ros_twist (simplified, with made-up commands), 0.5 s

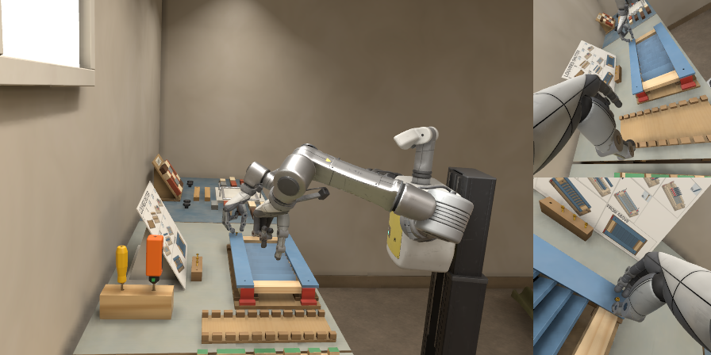R 705 -116 938, -18 -2 -98, 96 19 -18, 18, tips 16 34 135, 26 68 135, 7 67 135, -11 43 71. L 535 520 1092, 0 0 -100, -53 85 0, 44, tips 12 -9 132, 16 -93 134, 7 -47 80, -11 -43 71. Base. Camera 484 1606 1475, 7 -98 -18, -99 -8 6

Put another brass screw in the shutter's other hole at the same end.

right_twist: {linear: {x: 0.077, y: 0.133, z: 0.022}, angular: {x: 0.01, y: -0.14, z: 0.02}}
right_gripper: {position: 0.018}
right_thumb: {thumb_x: 0.000, thumb_y: 0.000, thumb_z: 0.000}
right_index: {index_x: 0.000, index_y: 0.000, index_z: 0.000}
right_middle: {middle_x: 0.000, middle_y: 0.000, middle_z: 0.000}
right_ring: {ring_x: 0.000, ring_y: 0.000, ring_z: 0.000}
left_twist: {linear: {x: 0.000, y: 0.000, z: 0.000}, angular: {x: 0.00, y: 0.00, z: 0.00}}
left_gripper: {position: 0.045}
left_thumb: {thumb_x: 0.000, thumb_y: 0.000, thumb_z: 0.000}
left_index: {index_x: 0.000, index_y: 0.000, index_z: 0.000}
left_middle: {middle_x: 0.000, middle_y: 0.000, middle_z: 0.000}
left_ring: {ring_x: 0.000, ring_y: 0.000, ring_z: 0.000}
cmd_vel: {linear: {x: 0.000, y: 0.000}, angular: {z: 0.000}}
